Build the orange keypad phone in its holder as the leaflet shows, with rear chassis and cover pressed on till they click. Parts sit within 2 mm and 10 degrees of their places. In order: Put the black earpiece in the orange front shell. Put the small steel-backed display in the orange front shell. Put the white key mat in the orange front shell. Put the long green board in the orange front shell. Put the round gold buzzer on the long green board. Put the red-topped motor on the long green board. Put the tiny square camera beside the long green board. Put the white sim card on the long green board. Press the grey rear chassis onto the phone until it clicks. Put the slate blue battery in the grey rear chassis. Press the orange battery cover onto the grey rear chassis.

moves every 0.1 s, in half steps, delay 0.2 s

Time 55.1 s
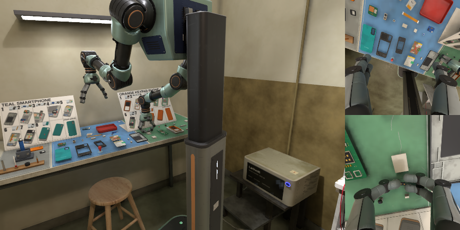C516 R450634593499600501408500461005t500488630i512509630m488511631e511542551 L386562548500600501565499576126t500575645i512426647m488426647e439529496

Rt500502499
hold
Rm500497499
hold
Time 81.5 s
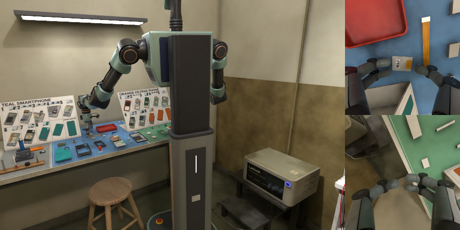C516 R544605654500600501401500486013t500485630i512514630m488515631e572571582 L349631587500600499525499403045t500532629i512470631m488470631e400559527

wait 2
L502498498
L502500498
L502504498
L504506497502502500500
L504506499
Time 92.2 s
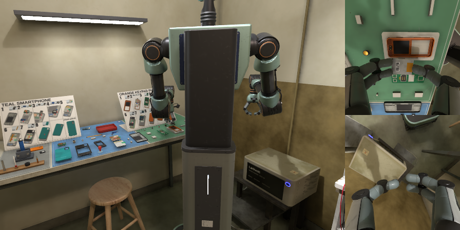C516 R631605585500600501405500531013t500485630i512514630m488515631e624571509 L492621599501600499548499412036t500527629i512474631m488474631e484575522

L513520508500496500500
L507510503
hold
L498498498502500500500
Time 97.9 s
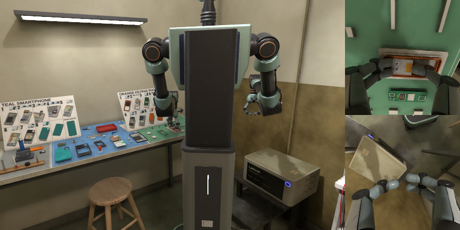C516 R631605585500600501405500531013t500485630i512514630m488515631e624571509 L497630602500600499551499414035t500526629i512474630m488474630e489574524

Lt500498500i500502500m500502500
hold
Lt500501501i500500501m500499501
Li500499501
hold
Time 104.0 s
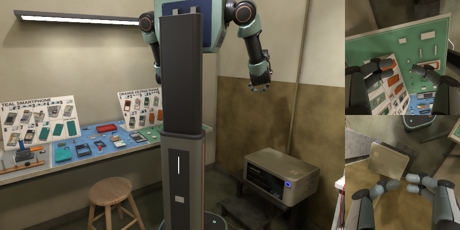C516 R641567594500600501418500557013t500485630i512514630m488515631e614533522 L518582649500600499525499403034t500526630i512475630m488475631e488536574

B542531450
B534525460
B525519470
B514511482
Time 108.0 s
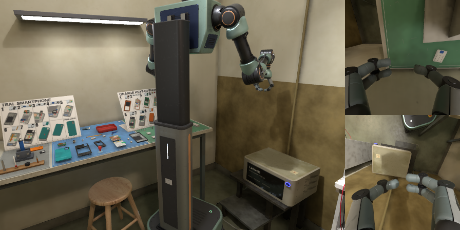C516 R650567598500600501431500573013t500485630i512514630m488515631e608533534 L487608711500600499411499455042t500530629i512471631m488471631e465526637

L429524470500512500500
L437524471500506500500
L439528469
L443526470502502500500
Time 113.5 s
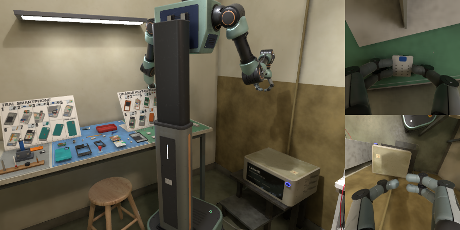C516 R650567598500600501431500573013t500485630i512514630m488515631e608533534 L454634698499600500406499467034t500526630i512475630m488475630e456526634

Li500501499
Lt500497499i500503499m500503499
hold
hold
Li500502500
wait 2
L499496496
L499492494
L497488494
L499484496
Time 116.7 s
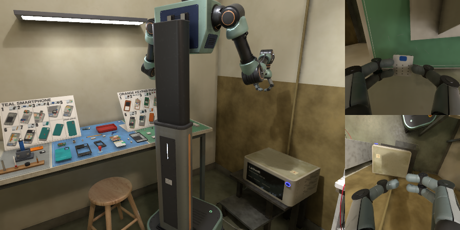C516 R650567598500600501431500573013t500485630i512514630m488515631e608533534 L475612708500600499411499454032t500526630i512476631m488476630e457527634

L546486499500464500500
L544486499500464500500
L538488494500462500500
L530488487500462500500
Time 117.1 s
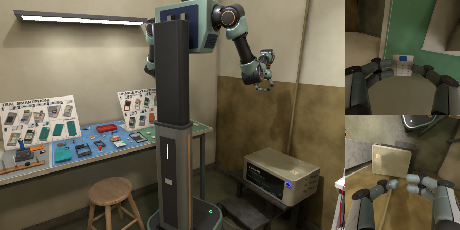C516 R650567598501600501431500573013t500485630i512514630m488515631e608533534 L486609708500600499428499431032t500526630i512476631m488476630e463527635

L526488482500462500500
L523490478500462500500
L520492475500462500500
L520494473500464500500
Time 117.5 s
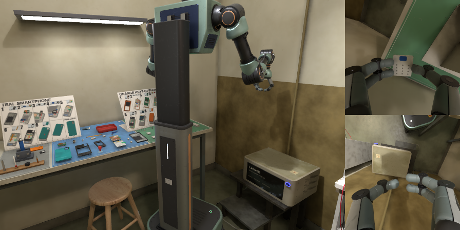C516 R650567598500600501431500573013t500485630i512514630m488515631e608533534 L492607706500600499449499414032t500526630i512476631m488476630e466529633

L520494473500464500500
L518494473500464500500
L518494471500462500500
L519494469500462500500t500497498i500503498m500502500
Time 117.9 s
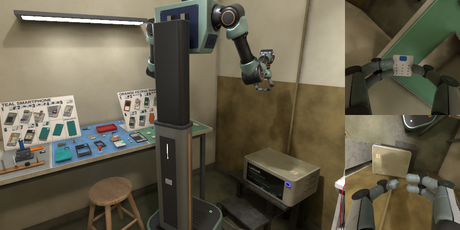C516 R650567598500600501431500573013t500485630i512514630m488515631e608533534 L497606700500600499473499404032t500526630i512476631m488476630e466531629

L521494468500462500500
L521494468500462500500
L519496467500464500500
L519498469500464500500
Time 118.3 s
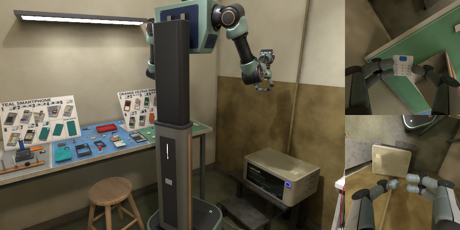C516 R650567598500600501431500573013t500485630i512514630m488515631e608533534 L501605694500600499500499400032t500526629i512476631m488476630e467533625

L517500467500462500500
L519498467500462500500
L519498467500462500500
L521498468500464500500
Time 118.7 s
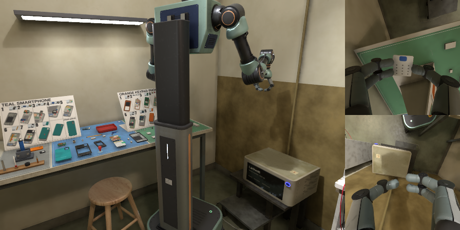C516 R650567598500600501431500573013t500485630i512514630m488515631e608533534 L505605687500600499526499403032t500526629i512476630m488476630e468536620

L521500466500464500500
L523502462500462500500
L522504460500462500500
L523504462500464500500
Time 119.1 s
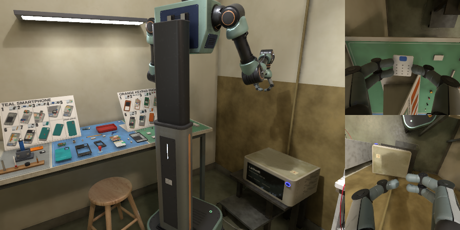C516 R650567598500600501431500573013t500485630i512514630m488515631e608533534 L510605681500600499547499412032t500526629i512476630m488476630e470538615

L519504463500464500500
L519504463500464500500
L518504461500462500500
L519504463500462500500
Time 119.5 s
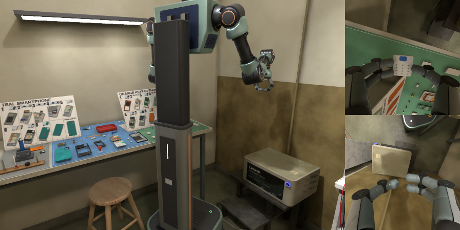C516 R650567598500600501431500573013t500485630i512514630m488515631e608533534 L515606673500600500571500430032t500526629i512476630m488476630e472540609

L517504465500464500500
L513508466500464500500
L511508468502464500500
L511508468502462500500
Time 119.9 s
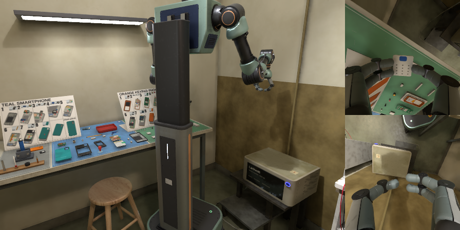C516 R650567598500600501431500573013t500485630i512514630m488515631e608533534 L520607665500600499587500451032t500526629i512476630m488476630e475541602

L511506466500462500500
L509506468500464500500
L507506469500464500500
L505508469500464500500
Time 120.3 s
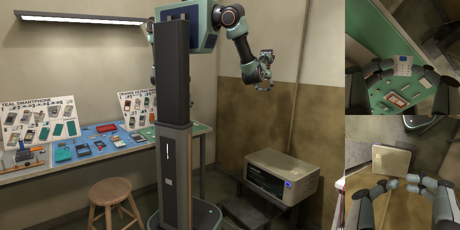C516 R650567598500600501431500573013t500485630i512514630m488515631e608533534 L523609659500600500597500476032t500526629i512476630m488476630e478542596

L506508473500468500500
L505508477500472498500
L504506483500478498500
L500504488500484500500
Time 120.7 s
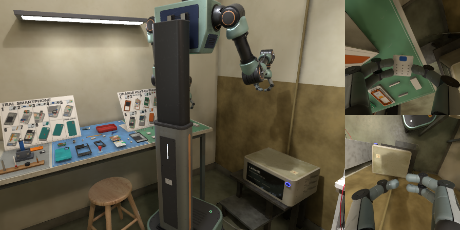C516 R650567598500600501431500573013t500485630i512514630m488515631e608533534 L525611653500600500600500500032t500526629i512476630m488476630e479542590

L499502492
hold
hold
hold
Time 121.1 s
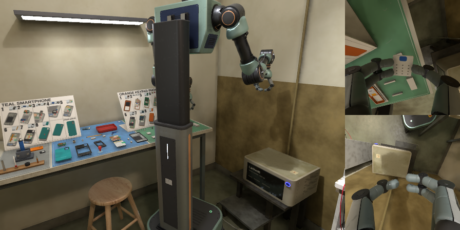C516 R650567598500600501431500573013t500485630i512514630m488515631e608533534 L526612651500600500600500510032t500526629i512476630m488476630e480542588

hold
hold
L498498500
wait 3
B498498503
B492491513
L498498498 B484480527
B475469541
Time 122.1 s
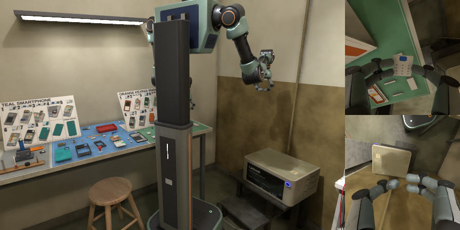C516 R650567598500600501431500572013t500485630i512514630m488515631e608533534 L525612651500600500599500510032t500526629i512476630m488476630e480542588

B468460552
B463453561
L503496491 B461449566
B460448569
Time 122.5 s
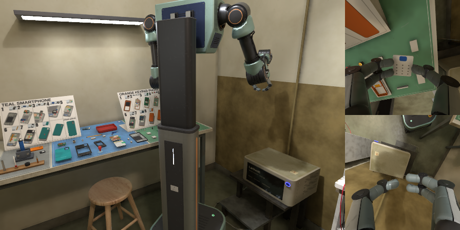C516 R647567599501600501422500563013t500485630i512514630m488515631e613533530 L516612635501600500597499522032t500526629i512476630m488476630e479542570

B460448568
B463452564
B468458556
B474466546
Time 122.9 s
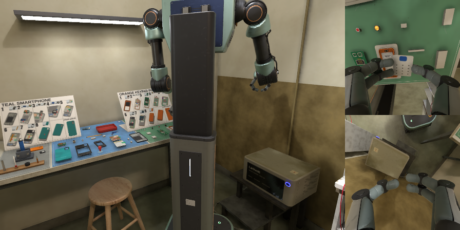C516 R643567597500600501412500547013t500485630i512514630m488515631e622533524 L508612608500600500591500541032t500526629i512476630m488476630e484542538

B480474534
B488486519
hold
hold
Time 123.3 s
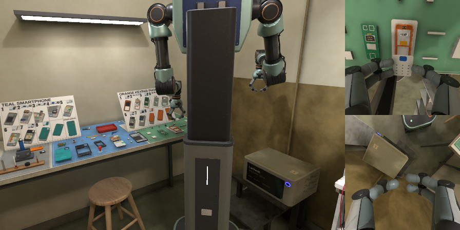C516 R641567596500600501407499536013t500485630i512514630m488515631e630533521 L506612590500600501586500552032t500526629i512476630m488476630e491542516

hold
hold
hold
hold
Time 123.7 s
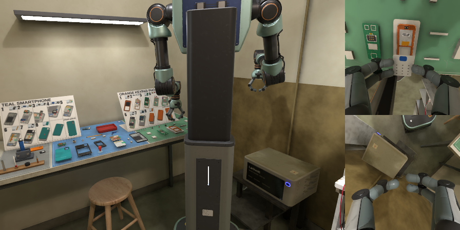C516 R640567597500600501406500535013t500485630i512514630m488515631e630533521 L505612591500600500585500552032t500526629i512476630m488476630e491542514

hold
hold
hold
L498508500
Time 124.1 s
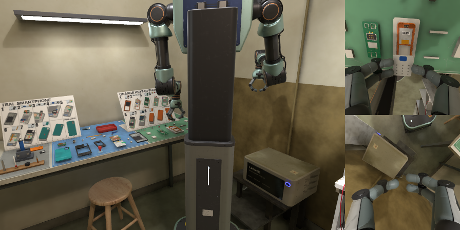C516 R641567596500600501406500535013t500485630i512514630m488515631e630533521 L505612590500600500586500552032t500526629i512476630m488476630e491542514

L500514500
L500524500t500498499
L500528502
R499498496 L500532502
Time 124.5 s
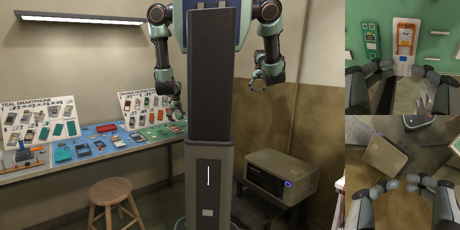C516 R640567597500600501406500535013t500485630i512514630m488515631e630533521 L505614590500600500586500552032t500526629i512476630m488476630e491542514

L501532504
L500534502
L502532500
L500530500
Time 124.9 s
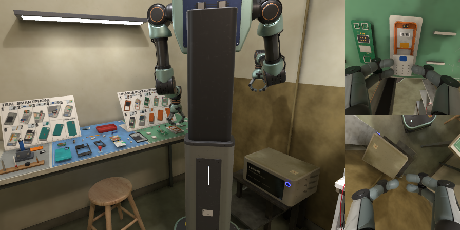C516 R641567597500600501406500535013t500485630i512514630m488515631e630533521 L505621591500600500586500552032t500526629i512476630m488476630e491542516

L500524500
L498518498
L498512498
hold
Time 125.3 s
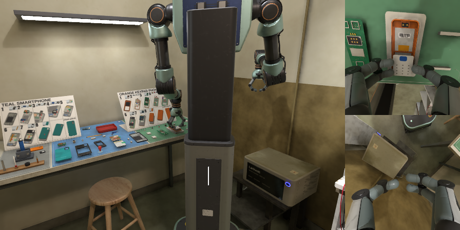C516 R641567597500600501406500535013t500485630i512514630m488515631e630533521 L506627592500600500586500552032t500526629i512476630m488476630e491542519

hold
L500498498
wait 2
L500500498
L500502498
L500502498
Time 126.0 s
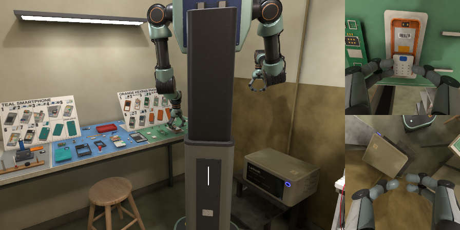C516 R641567597500600501406500535013t500485630i512514630m488515631e630533521 L506629592500600500586500552032t500526629i512476630m488476630e491542519

L498502498
hold
hold
hold
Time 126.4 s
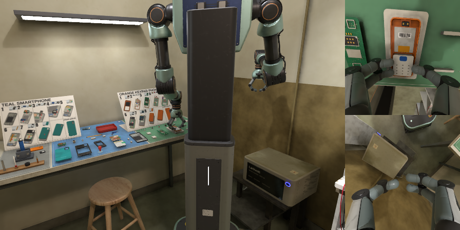C516 R641567597500600501406500535013t500485630i512514630m488515631e630533521 L506629592500600500586500552032t500526629i512476630m488476630e491542520

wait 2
L500500500
L498502500
hold
L498500498
hold
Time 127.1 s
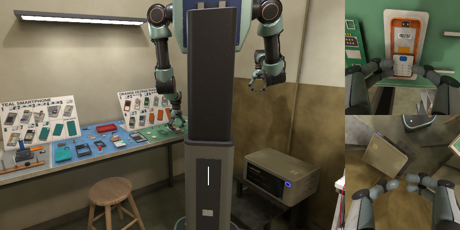C516 R641567597500600501406500535013t500485630i512514630m488515631e630533521 L506630592500600500586500552032t500526629i512476630m488476630e491542520

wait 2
Lt500499500i500502499m500501500
Lt500499500i500500501m500500501
Lt500502500i500498500m500498500
Lt500503500i500497500m500497500
hold
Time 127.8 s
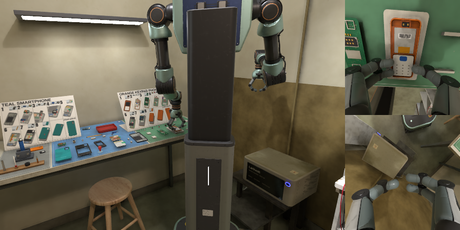C516 R641567597500600501406500535013t500485630i512514630m488515631e630533521 L505630592500600500586500552033t500526629i512476630m488476631e491542520

Lm500498500
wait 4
Lm500499501
hold
Lm500498501
hold
hold
L500490498t500505501i500496500m500493501
L499482496
